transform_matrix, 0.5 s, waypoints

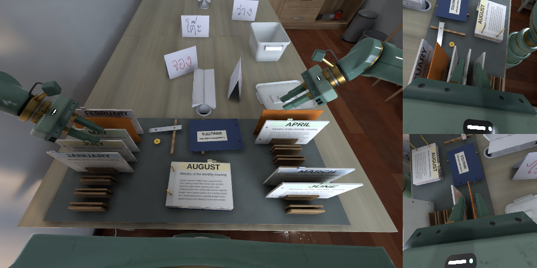R 545 -265 945, 0 64 -77, 100 1 1, 26. L 399 313 945, 1 -64 -77, -100 -1 -1, 26. Base. Head 2 56. Camera 145 2 1342, 56 2 -83, 3 -100 0
right matrix: -0.013 1.000 -0.003 0.545 0.767 0.012 0.642 -0.265 0.642 0.006 -0.767 0.945; gripper: 0.026
left matrix: 0.001 -1.000 0.012 0.399 -0.766 -0.008 -0.642 0.313 0.642 -0.009 -0.766 0.945; gripper: 0.026
base: 0.000 0.000 0.000
head: 0.032 0.980

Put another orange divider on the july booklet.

left matrix: 0.001 -1.000 0.013 0.401 -0.767 -0.009 -0.642 0.313 0.642 -0.009 -0.766 0.896
